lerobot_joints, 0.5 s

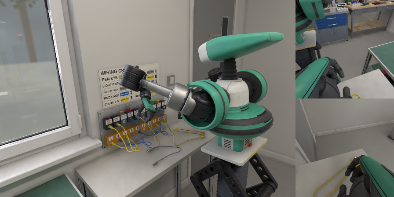R joints 101 32 -122 100 -104 97 28, 472 -236 119, 47 -19 -86, -60 -78 -15, 12, tips 18 28 107, 17 66 108, 7 44 74, -10 40 66, -21 39 60. L joints 123 35 -125 100 -57 112 66, 373 251 279, 7 53 -84, 100 1 9, 13, tips 18 -27 106, 17 -67 107, 7 -43 74, -10 -40 66, -21 -39 59. Torso joints 315. Base. Camera -371 810 666, 74 -61 -27, -65 -76 -5
{"right_j1.pos": 100.7, "right_j2.pos": 32.3, "right_j3.pos": -122.4, "right_j4.pos": 99.9, "right_j5.pos": -104.1, "right_j6.pos": 96.6, "right_j7.pos": 28.4, "right_grip.pos": 12, "right_thumb_x.pos": 17.9, "right_thumb_y.pos": 28.2, "right_thumb_z.pos": 106.7, "right_index_x.pos": 17.5, "right_index_y.pos": 66.2, "right_index_z.pos": 107.6, "right_middle_x.pos": 6.6, "right_middle_y.pos": 43.8, "right_middle_z.pos": 73.9, "right_ring_x.pos": -10.1, "right_ring_y.pos": 40.2, "right_ring_z.pos": 66.1, "right_little_x.pos": -21.5, "right_little_y.pos": 39.3, "right_little_z.pos": 59.6, "left_j1.pos": 122.6, "left_j2.pos": 35.1, "left_j3.pos": -125.4, "left_j4.pos": 99.8, "left_j5.pos": -56.8, "left_j6.pos": 112.1, "left_j7.pos": 66.3, "left_grip.pos": 13, "left_thumb_x.pos": 17.5, "left_thumb_y.pos": -27.1, "left_thumb_z.pos": 106.1, "left_index_x.pos": 17.3, "left_index_y.pos": -66.5, "left_index_z.pos": 107.2, "left_middle_x.pos": 6.6, "left_middle_y.pos": -43.4, "left_middle_z.pos": 73.7, "left_ring_x.pos": -9.6, "left_ring_y.pos": -40.2, "left_ring_z.pos": 65.8, "left_little_x.pos": -21.0, "left_little_y.pos": -38.8, "left_little_z.pos": 59.4, "t1.pos": 314.8, "forward.pos": 0.0, "left.pos": 0.0, "turn_left.pos": 0.0}

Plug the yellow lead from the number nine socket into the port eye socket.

{"right_j1.pos": 98.7, "right_j2.pos": 32.5, "right_j3.pos": -120.4, "right_j4.pos": 96.9, "right_j5.pos": -96.8, "right_j6.pos": 101.7, "right_j7.pos": 38.7, "right_grip.pos": 12, "right_thumb_x.pos": 17.9, "right_thumb_y.pos": 28.0, "right_thumb_z.pos": 106.7, "right_index_x.pos": 17.5, "right_index_y.pos": 66.2, "right_index_z.pos": 107.6, "right_middle_x.pos": 6.6, "right_middle_y.pos": 43.5, "right_middle_z.pos": 73.7, "right_ring_x.pos": -10.1, "right_ring_y.pos": 40.2, "right_ring_z.pos": 66.4, "right_little_x.pos": -21.4, "right_little_y.pos": 39.3, "right_little_z.pos": 59.7, "left_j1.pos": 122.7, "left_j2.pos": 35.1, "left_j3.pos": -125.4, "left_j4.pos": 99.8, "left_j5.pos": -56.8, "left_j6.pos": 112.1, "left_j7.pos": 66.3, "left_grip.pos": 13, "left_thumb_x.pos": 17.5, "left_thumb_y.pos": -26.9, "left_thumb_z.pos": 106.1, "left_index_x.pos": 17.2, "left_index_y.pos": -66.2, "left_index_z.pos": 107.9, "left_middle_x.pos": 6.6, "left_middle_y.pos": -43.9, "left_middle_z.pos": 73.2, "left_ring_x.pos": -9.6, "left_ring_y.pos": -40.2, "left_ring_z.pos": 65.9, "left_little_x.pos": -21.5, "left_little_y.pos": -39.5, "left_little_z.pos": 58.6, "t1.pos": 314.8, "forward.pos": 0.0, "left.pos": 0.0, "turn_left.pos": 0.0}
